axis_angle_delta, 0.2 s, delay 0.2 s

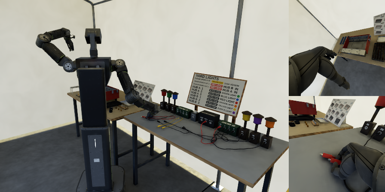R 157 -447 821, 17 50 -85, 95 -31 0, 2, tips 15 28 90, 15 48 91, 5 37 53, -9 34 48, -18 34 43. L 479 305 1465, 0 0 -100, -100 0 0, 81, tips 13 10 103, 18 -89 104, 3 -90 105, -11 -90 102, -24 -88 86. Base. Camera -1617 -315 1570, 96 -6 -28, -6 -100 0

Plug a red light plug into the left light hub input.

right position: 0.0 -0.5 3.3; rotation: -0.02 0.05 -1.00 3.0; gripper: 0.0; thumb: 0.0 0.6 -0.3; index: 0.1 -0.7 -0.3; middle: 0.0 0.1 -0.1; ring: 0.0 0.0 0.0; little: 0.0 0.1 -0.1
left position: 0.0 0.0 0.0; rotation: -0.85 0.52 -0.01 0.1
base: 0.0 0.0 0.0
